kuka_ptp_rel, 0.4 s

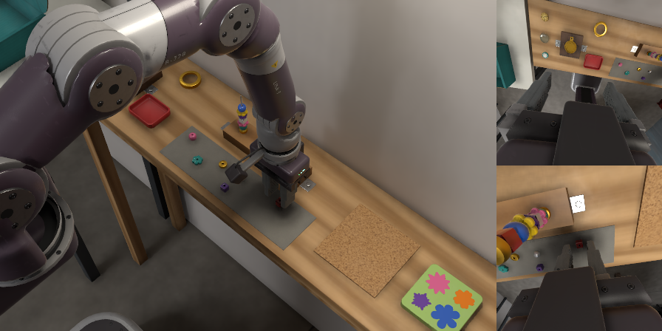R joints 5 66 19 81 -1 15 -5, 468 -227 38, 0 0 -100, 0 -100 0, 28. L joints 0 35 15 93 0 38 0, 490 187 258, 0 0 -100, 0 -100 0, 94. Torso joints 908. Base. Camera -2 -655 976, 41 44 -80, 69 -72 -5

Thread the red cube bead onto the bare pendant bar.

R: PTP_REL {A1 0.05, A2 3.17, A3 0.08, A4 -2.54, A5 1.40, A6 -0.91, A7 -0.90}
L: PTP_REL {A1 0.02, A2 -0.07, A3 0.03, A4 0.09, A5 0.01, A6 -0.06, A7 -0.02}
